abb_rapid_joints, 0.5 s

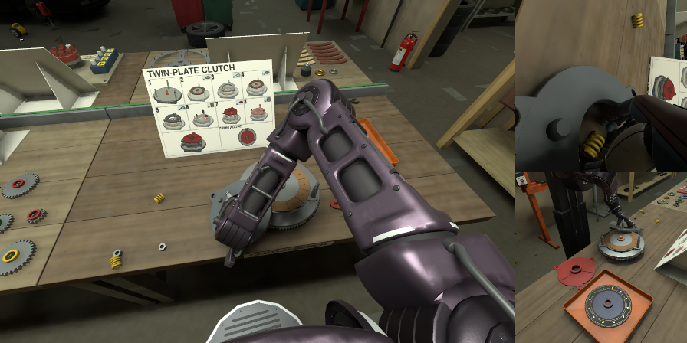R joints 92 8 -137 123 31 -81 83, 396 -38 879, 24 -54 -81, 75 63 -19, 64, tips 29 6 105, 18 82 105, 6 83 105, -11 87 103, -32 104 71. Torso joints 721. Base. Head -13 52. Camera 122 -18 1436, 60 -14 -79, -23 -97 0
MoveAbsJ [92.2,7.7,-137.3,123.3,31.1,-80.7,83.4], vmax, fine, tool0;
g_MoveTo 63.7;
Set_thumb [29.0,6.1,104.8];
Set_index [18.0,82.2,105.3];
Set_middle [5.6,82.6,105.2];
Set_ring [-11.4,86.9,102.8];
Set_little [-32.5,103.7,71.3];
Set_torso [721.4];
Set_base [0.0,0.0,0.0];
Set_head [-13.2,52.0];

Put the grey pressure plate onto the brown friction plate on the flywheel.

MoveAbsJ [91.9,7.8,-137.5,122.5,31.3,-80.5,83.3], vmax, fine, tool0;
g_MoveTo 63.3;
Set_thumb [44.8,6.0,101.6];
Set_index [18.0,82.1,105.3];
Set_middle [-0.7,79.5,105.3];
Set_ring [-9.0,86.3,100.7];
Set_little [-32.6,103.5,72.0];
Set_base [0.1,0.0,0.0];
